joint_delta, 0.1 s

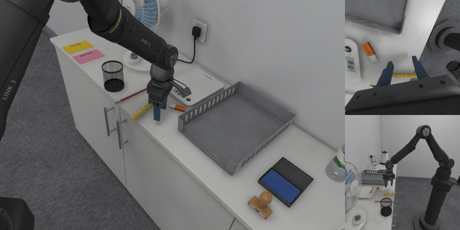R joints -56 54 77 0 48 71, 357 502 52, 0 1 -100, -27 -96 -1, 52. Camera 393 -174 679, 1 73 -69, 100 6 7

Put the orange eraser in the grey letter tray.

R499518462500520496500
